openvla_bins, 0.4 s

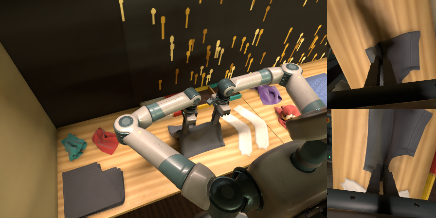R 293 75 1182, -6 70 71, -34 -69 65, 8. L 118 123 1142, -6 70 72, -19 -71 68, 8. Base. Camera 1097, -1 -68 -73

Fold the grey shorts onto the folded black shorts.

115 93 96 128 128 128 11 117 91 95 128 128 128 10 128 128 128
